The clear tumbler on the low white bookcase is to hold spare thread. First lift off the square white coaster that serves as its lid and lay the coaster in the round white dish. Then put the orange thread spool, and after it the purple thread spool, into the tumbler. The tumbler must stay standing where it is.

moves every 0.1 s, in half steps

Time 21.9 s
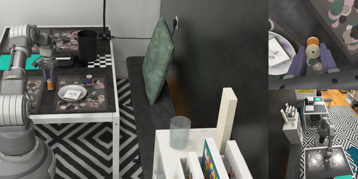C533 R393800726500600501411499545031e383700653

R498450490
R500470492
hold
hold
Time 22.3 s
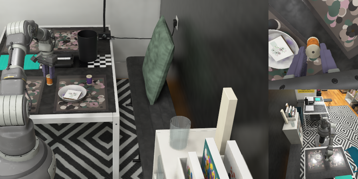C533 R393793725500600501411499545031e382696650

hold
hold
R512482486500502500500
R526460472
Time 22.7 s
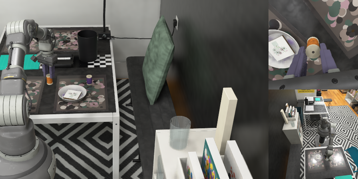C533 R393792725500600500411500545031e382695650

R546434452500504500500
R560418436498506500500
R570410424498506500500
R574408418498506500500
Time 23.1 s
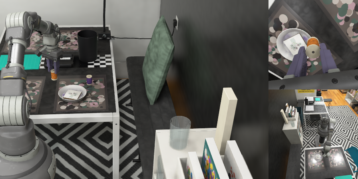C533 R401780716500600501412499548031e386682643

R577412414498506500500
R581420410498506500500
R585426405498506500500
R587432401498508500500
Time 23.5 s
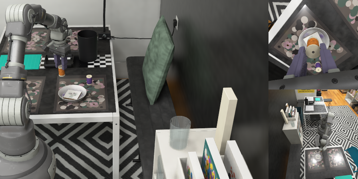C533 R415765701500600501414499551031e391669631

R589440399498508500500
R591446397498510500500
R595454393498510500500e522454432
R597460393498510500500e522460434
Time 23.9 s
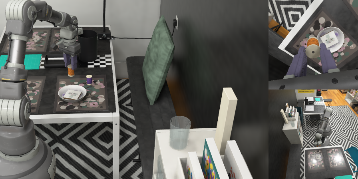C533 R430755685500600501416499555031e395660619

R599466391498510500500
R599470391498508500500
R601472389498508500500
R599474389498508500500
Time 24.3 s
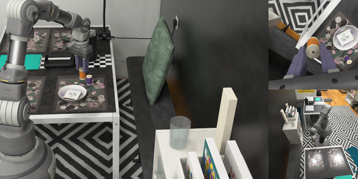C533 R446750668500600501419499559031e399655609

R599474389498508498500
R599474389498508498500
R597474389
R599472389498508500500
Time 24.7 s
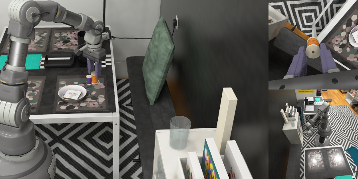C533 R461745651500600500421500562031e403652601

R599474391498508500500
R599474391500508500500
R599474393500508500500e528502484
R597476391500508500500
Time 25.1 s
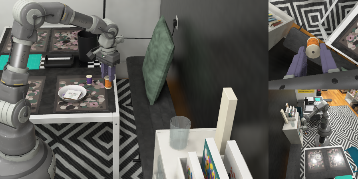C533 R477740635500600501424499565031e408651596

R599476391498508498500
R599476391498508498500
R601476391498508498500
R601476391500508500500
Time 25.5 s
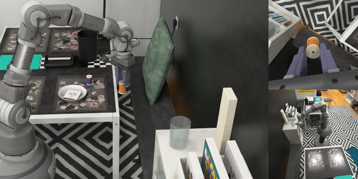C533 R493735618500600500427500568031e414653595

R601480391500510500500
R601484389500510500500
R599488389498508498500
R599490389498506498500
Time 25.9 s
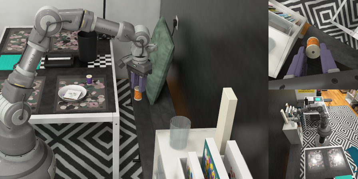C533 R509731601500600500430500572031e425656594

R599492389498506498500e584542490
R599494389500506498500
R599498391500506498500
R599500389500506498500
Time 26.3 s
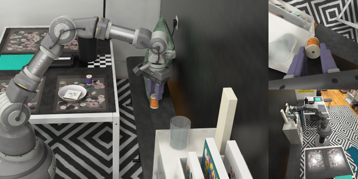C533 R525729584500600500433500574031e439664591

R599502391500506500500
R595506397500506500500
R581508412
R564510432500504498500
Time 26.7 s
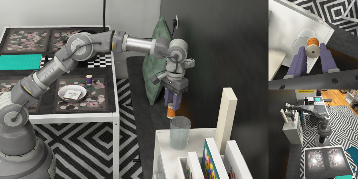C533 R540729569499600500435499576031e455675583

R540508456
R520508478
hold
hold
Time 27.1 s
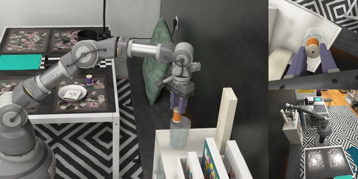C533 R544730564500600500436500577031e460680579

hold
hold
R510528510
R522554518
R528586522
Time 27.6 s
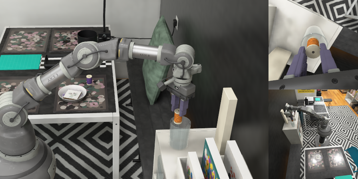C533 R545734566500600500436500577031e461682579

R526604518
R514604512
R508588506e510520520
R502562502e506512516
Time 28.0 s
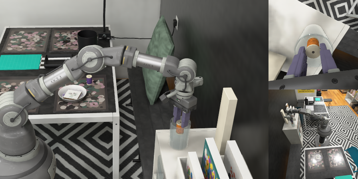C533 R548749568500600500436500577031e464687581

hold
hold
hold
hold
hold
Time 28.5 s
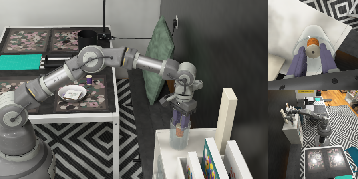C533 R548751568500600500436500577031e465687582

R498508502
R498512502500500502500
R498524502
R498534500
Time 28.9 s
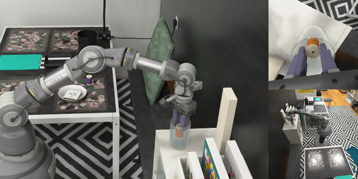C533 R548752568500600500436500577031e465688583

R498544500
R500544500
R500534500
R500522500500500500515
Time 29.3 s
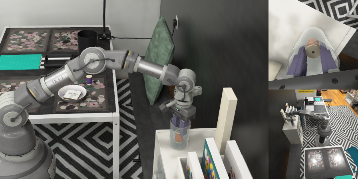C533 R548758568499600500436499577031e466689583

R498510500500500500503
R498506500
hold
R500504500500500500490
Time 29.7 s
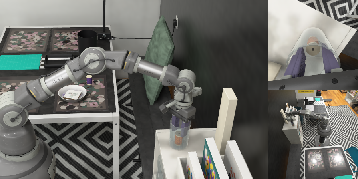C533 R548758568499600500436499577027e466689583

hold
hold
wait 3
R500482500500500500504
R500456500
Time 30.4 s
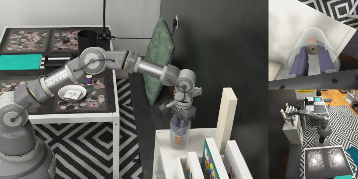C533 R548758568499600500436499577025e466689583

R498424500
R496406504500500500497
R486394520
R474394540500498498500
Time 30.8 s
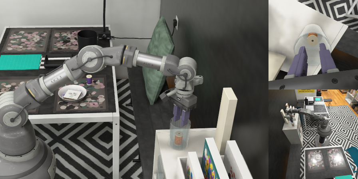C533 R548744569499600500436500577029e464686581

R456422574502494498500
R441456600504492498500
R431488618504490498500e422432568
R425504626504490498500
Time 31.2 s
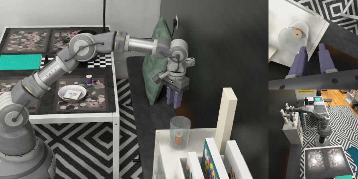C533 R540734582501600501433500574026e455676588

R423514628504492498500
R421518628504492498500
R421522628504492498500
R423526630504490498534
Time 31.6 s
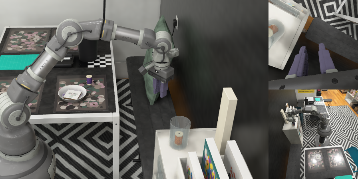C533 R528735602502600503430499571026e442668597

R425530632506488498500
R425532630506486498500e440478538
R425536628506486496500e444482538
R425538626506486496500e448486536
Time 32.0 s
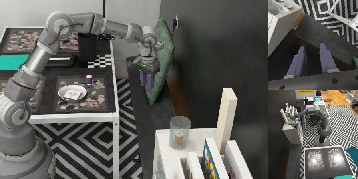C533 R516739623504600506425499566041e432664603

R425542626506488496500e452490534
R425542626506488496500e456496534
R425544628506488498500e460500536
R425542628506488498500
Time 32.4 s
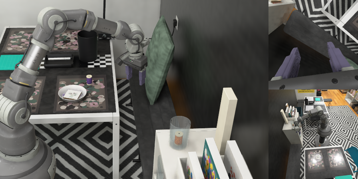C533 R504745643505599509421499561060e425663609

R427542624506488498500
R427544624506490496500
R427544624506490496500
R425546626506488496500
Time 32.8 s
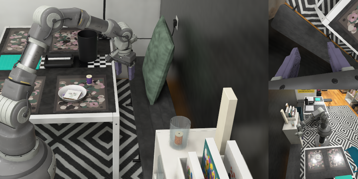C533 R494751660506599512418498557060e420664615

R425544626506488496500
R425544626506488498500e470528554
R425542626506490498500
R427542626506490498500
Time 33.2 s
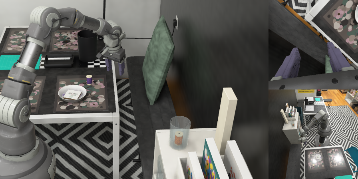C533 R481757682507599515414498551060e416668623

R427544626506488496500
R427548626508486496500
R427554624508484494500
R429560622508484494500
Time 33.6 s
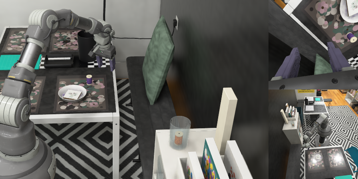C533 R470763700508598518411498546060e413675632

R431568618508486496500
R431574616508488496500
R435582610506490496500
R437588608506490496500e478590564
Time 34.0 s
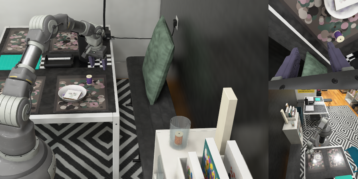C533 R458774721509597522408499538060e410686642

R439596602506490498500e480600562
R443604598506490498500e484608558
R447610592506490498500
R451610586506490496500
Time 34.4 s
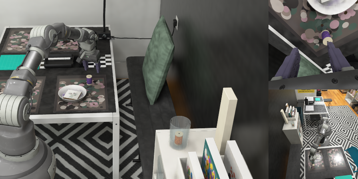C533 R449789736509596525406500533060e407703652

R458598572506492498500
R466580556506494498500
R480554534504496498500
hold
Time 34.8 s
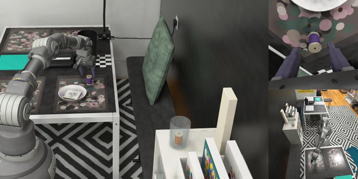C533 R443802746509596527405500530060e407718657

hold
hold
hold
hold
R504514504
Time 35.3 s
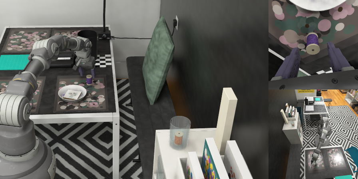C533 R442803747509596528404501529060e407719657

R506522510500498502500
R506530512
R506532514502498502500
R504524510
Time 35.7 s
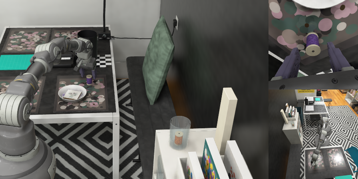C533 R443806749508596528404500529060e409725657

hold
hold
R500506500500500500466
hold
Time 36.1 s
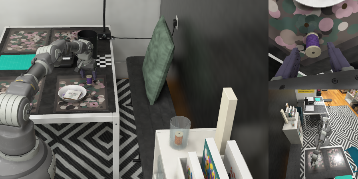C533 R443807749508596529404499529060e409727657

hold
hold
hold
hold
R500502500
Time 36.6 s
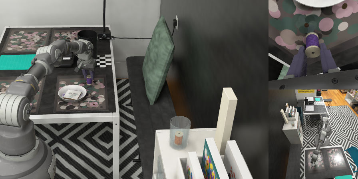C533 R444807749508596528404499529031e409727657

R500488496
R498470494
R496448490
R496436488
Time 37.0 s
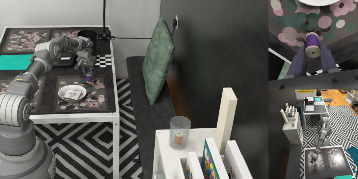C533 R443803749508595529404499528031e409723657

R496438488
R496450490
R496468494
R498486496
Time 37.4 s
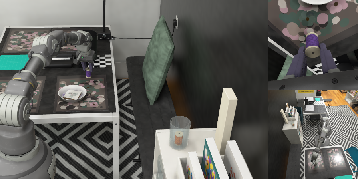C533 R443793747508596528404499529031e407714656

hold
hold
hold
R508484482500502500500
R518462464500504500500
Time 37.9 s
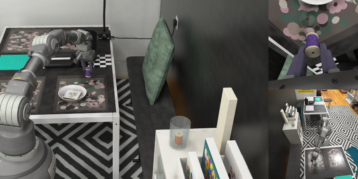C533 R443793747508596528404499529031e407713655

R530434438500506500500
R538418420500508500500
R545412408498510500500
R549412398498510500500e496388440
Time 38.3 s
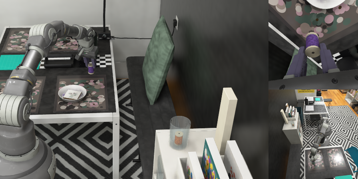C533 R448780736509595529405499532031e407696649

R551416392498510500500
R553420388498508500500
R557426382498510500500
R559432380498510500500
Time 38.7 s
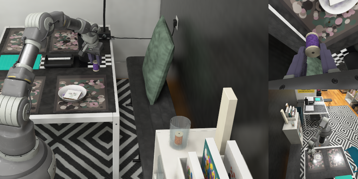C533 R457767719511595528407499537031e407679638

R559438376498512500500
R561444374498514500500
R563452372498516500500
R565458370498516500500e506448430
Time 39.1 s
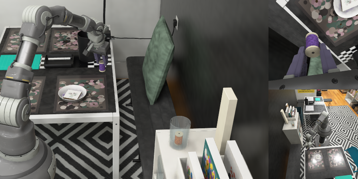C533 R466757700513595528410500543031e409667625

R565464368498514500500e508454432
R567468368498512502500e510458434
R567472366498512502500
R567472366498512500500
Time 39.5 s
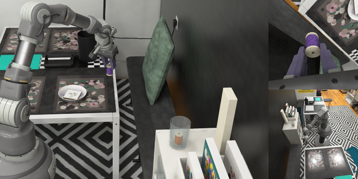C533 R476751683514595527413499549031e410660614

R565472366498512500500
R565472366498512500500
R565470366498512500500
R565470368498512500500
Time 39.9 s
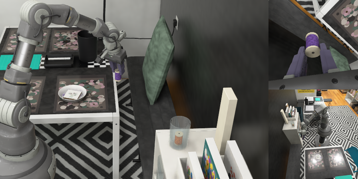C533 R488745659516595525416500555031e412655604

R563468368498512500500
R563468370498512500500
R565470368500512500500
R565472368500512500500e516494466
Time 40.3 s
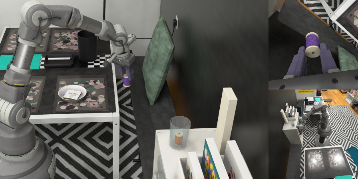C533 R498740639518596524420500560031e414653596

R565476366500512500500
R565476368498514500500
R565478368498514500500
R565480368498514500500
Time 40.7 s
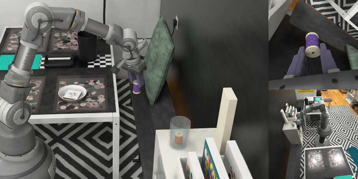C533 R507735620519596523424500565031e418653591

R565484368500512500500
R567486366500510500500
R567490364500510500500
R565494364498510500500e560524480
